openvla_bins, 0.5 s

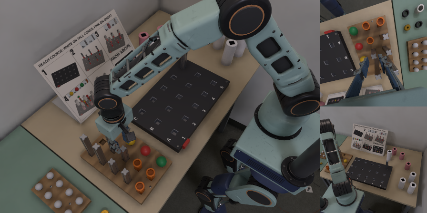R -131 124 855, 0 56 83, -59 67 -46, 36. Camera 929, 0 -57 -82

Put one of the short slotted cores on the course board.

128 131 133 128 127 127 67
